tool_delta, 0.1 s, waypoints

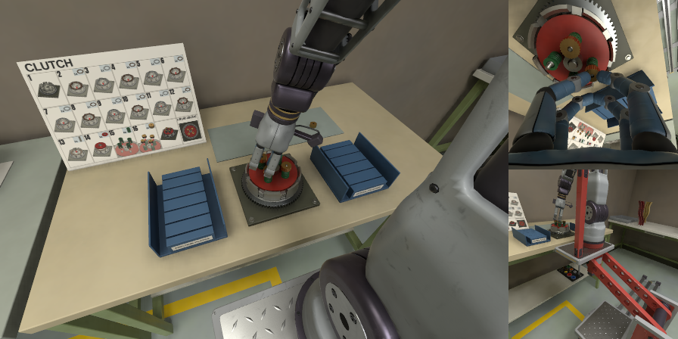R 20 390 354, -21 98 6, -27 0 -96, 7, tips 18 -11 143, 18 13 144, -18 5 142, -18 -5 142. Base. Head -19 49. Camera 1374, 0 76 66, 100 0 0

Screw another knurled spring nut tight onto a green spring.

R502493503512500550493t501519490i500468482m500476486r500524485 B500500500 E498500
